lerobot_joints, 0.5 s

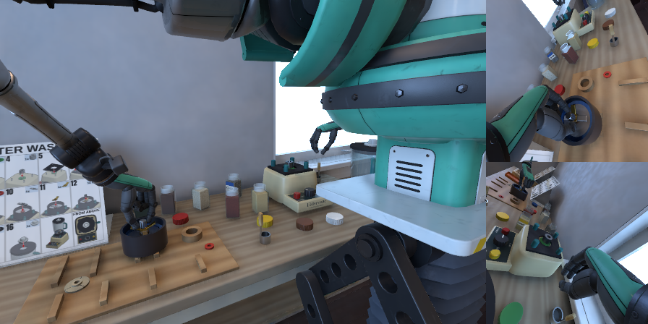R joints -61 139 14 77 -148 -45 -119, 539 -271 150, 12 24 -96, 42 87 26, 10, tips 15 35 124, 21 59 125, 4 60 125, -12 60 122, -27 62 109. L joints 25 92 -55 100 129 -38 -75, 368 404 76, 0 1 -100, -59 81 0, 10, tips 15 -28 124, 15 -64 125, 7 -43 74, -10 -40 66, -21 -39 59. Torso joints 338. Base. Camera -213 372 343, 90 -37 -24, -38 -92 -3
{"right_j1.pos": -61.5, "right_j2.pos": 139.3, "right_j3.pos": 14.2, "right_j4.pos": 77.2, "right_j5.pos": -147.9, "right_j6.pos": -45.3, "right_j7.pos": -119.4, "right_grip.pos": 10, "right_thumb_x.pos": 15.2, "right_thumb_y.pos": 34.7, "right_thumb_z.pos": 124.4, "right_index_x.pos": 20.8, "right_index_y.pos": 59.0, "right_index_z.pos": 125.3, "right_middle_x.pos": 3.8, "right_middle_y.pos": 59.6, "right_middle_z.pos": 125.3, "right_ring_x.pos": -12.3, "right_ring_y.pos": 59.8, "right_ring_z.pos": 122.0, "right_little_x.pos": -27.2, "right_little_y.pos": 61.6, "right_little_z.pos": 109.2, "left_j1.pos": 25.2, "left_j2.pos": 92.4, "left_j3.pos": -55.4, "left_j4.pos": 100.2, "left_j5.pos": 129.1, "left_j6.pos": -37.5, "left_j7.pos": -74.5, "left_grip.pos": 11, "left_thumb_x.pos": 15.3, "left_thumb_y.pos": -28.4, "left_thumb_z.pos": 124.4, "left_index_x.pos": 15.4, "left_index_y.pos": -64.1, "left_index_z.pos": 125.4, "left_middle_x.pos": 6.5, "left_middle_y.pos": -43.2, "left_middle_z.pos": 74.3, "left_ring_x.pos": -10.0, "left_ring_y.pos": -40.3, "left_ring_z.pos": 65.9, "left_little_x.pos": -21.0, "left_little_y.pos": -38.8, "left_little_z.pos": 59.3, "t1.pos": 338.5, "forward.pos": 0.0, "left.pos": 0.0, "turn_left.pos": 0.0}

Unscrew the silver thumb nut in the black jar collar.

{"right_j1.pos": -61.4, "right_j2.pos": 139.3, "right_j3.pos": 14.2, "right_j4.pos": 77.2, "right_j5.pos": -147.9, "right_j6.pos": -45.2, "right_j7.pos": -119.4, "right_grip.pos": 10, "right_thumb_x.pos": 15.1, "right_thumb_y.pos": 34.7, "right_thumb_z.pos": 124.5, "right_index_x.pos": 20.8, "right_index_y.pos": 59.1, "right_index_z.pos": 125.0, "right_middle_x.pos": 3.8, "right_middle_y.pos": 59.4, "right_middle_z.pos": 125.0, "right_ring_x.pos": -12.4, "right_ring_y.pos": 59.8, "right_ring_z.pos": 122.1, "right_little_x.pos": -27.3, "right_little_y.pos": 61.5, "right_little_z.pos": 109.2, "left_j1.pos": 24.3, "left_j2.pos": 94.1, "left_j3.pos": -56.0, "left_j4.pos": 102.7, "left_j5.pos": 128.2, "left_j6.pos": -32.1, "left_j7.pos": -68.5, "left_grip.pos": 8, "left_thumb_x.pos": 15.2, "left_thumb_y.pos": -27.9, "left_thumb_z.pos": 124.3, "left_index_x.pos": 15.7, "left_index_y.pos": -57.9, "left_index_z.pos": 125.7, "left_middle_x.pos": 5.7, "left_middle_y.pos": -43.3, "left_middle_z.pos": 73.8, "left_ring_x.pos": -10.0, "left_ring_y.pos": -40.4, "left_ring_z.pos": 65.6, "left_little_x.pos": -20.7, "left_little_y.pos": -38.7, "left_little_z.pos": 59.3, "t1.pos": 338.5, "forward.pos": 0.0, "left.pos": 0.0, "turn_left.pos": 0.0}
